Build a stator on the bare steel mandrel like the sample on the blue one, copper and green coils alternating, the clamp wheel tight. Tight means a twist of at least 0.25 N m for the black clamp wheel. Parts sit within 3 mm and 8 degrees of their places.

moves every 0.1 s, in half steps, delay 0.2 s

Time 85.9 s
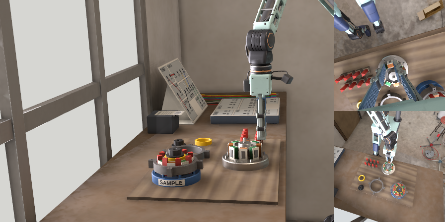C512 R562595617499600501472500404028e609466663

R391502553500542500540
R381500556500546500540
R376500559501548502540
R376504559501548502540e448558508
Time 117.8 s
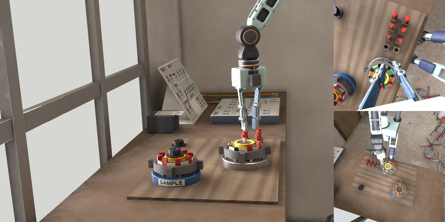C512 R560594636500600499591500541025e616457639

R494504562500422500500
R496518547500438500500
R496544535500456500500e474524539
R496556522500472500500e466528531
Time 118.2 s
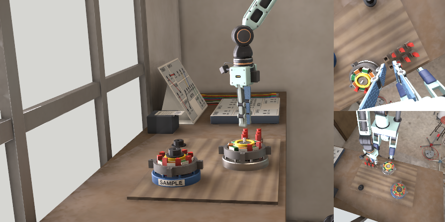C512 R558595654501600500539500592025e615459653

R499546511e471522515
R501528502503498501500e482512503
Re494504500
R500502500
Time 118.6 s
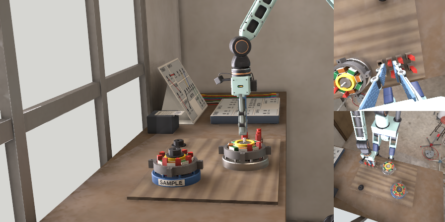C512 R558605658501600499523501597025e609464657

hold
R500500500
R500500500500500500475
hold
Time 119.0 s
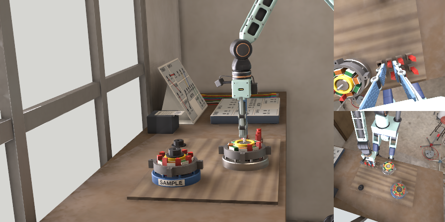C512 R558606658500600500523500597025e608464657

hold
hold
hold
hold
